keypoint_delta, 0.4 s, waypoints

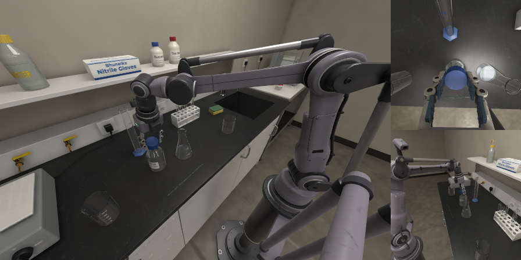R -167 346 366, -16 97 17, 72 -1 70, 45. Camera 499, 0 62 79, 100 0 0

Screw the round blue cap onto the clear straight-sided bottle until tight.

R480501520542505471528506458
